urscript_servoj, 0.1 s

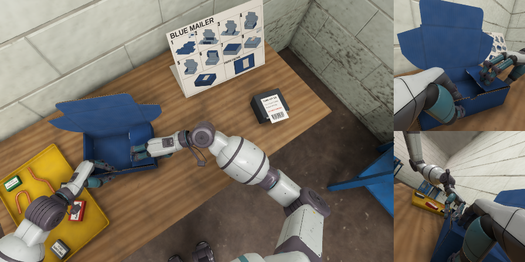R joints 32 40 -22 116 96 -51 -55, 561 -70 70, 15 56 -81, 22 78 58, 74, tips 21 8 154, 30 102 155, 6 103 155. L joints 45 56 -45 124 53 -39 45, 564 81 57, -9 -58 -81, -95 31 -11, 0, tips 21 -46 153, 29 -64 155, 5 -63 154. Torso joints 467. Base. Camera 286 -161 978, 30 -13 -94, -41 -91 0
servoj([0.5584, 0.7066, -0.3781, 2.0299, 1.6677, -0.8852, -0.9649]) # right
rq_move(96) # right
set_thumb([0.021, 0.008, 0.154]) # right
set_index([0.030, 0.102, 0.155]) # right
set_middle([0.006, 0.103, 0.155]) # right
servoj([0.7907, 0.9786, -0.7840, 2.1711, 0.9254, -0.6731, 0.7873]) # left
rq_move(255) # left
set_thumb([0.021, -0.046, 0.153]) # left
set_index([0.029, -0.064, 0.155]) # left
set_middle([0.005, -0.063, 0.154]) # left
set_torso([0.467])
set_base([0.000, 0.000, 0.0000])

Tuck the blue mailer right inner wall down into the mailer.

servoj([0.6073, 0.7313, -0.4272, 2.0495, 1.5684, -0.9045, -0.8578]) # right
rq_move(110) # right
set_thumb([0.022, 0.013, 0.154]) # right
set_index([0.030, 0.099, 0.155]) # right
set_middle([0.006, 0.102, 0.154]) # right
servoj([0.7890, 0.9747, -0.7889, 2.1663, 0.9241, -0.6724, 0.7830]) # left
set_thumb([0.021, -0.073, 0.142]) # left
set_index([0.029, -0.043, 0.145]) # left
set_middle([0.006, -0.054, 0.149]) # left
